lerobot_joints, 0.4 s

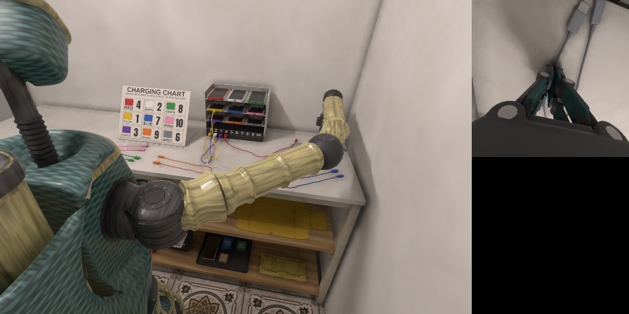R joints 97 57 83 49 93 92 -95, 852 -739 777, 0 0 -100, -100 5 0, 3. Torso joints 406. Base. Camera -329 -453 1392, 84 11 -54, 15 -99 3
{"j1.pos": 97.3, "j2.pos": 56.9, "j3.pos": 83.1, "j4.pos": 49.3, "j5.pos": 93.4, "j6.pos": 92.1, "j7.pos": -94.9, "grip.pos": 3, "t1.pos": 406.3, "forward.pos": 0.0, "left.pos": 0.0, "turn_left.pos": 0.0}

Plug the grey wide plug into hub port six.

{"j1.pos": 97.9, "j2.pos": 56.1, "j3.pos": 82.9, "j4.pos": 52.5, "j5.pos": 93.8, "j6.pos": 92.3, "j7.pos": -90.9, "grip.pos": 0, "t1.pos": 406.4, "forward.pos": 0.0, "left.pos": 0.0, "turn_left.pos": 0.0}
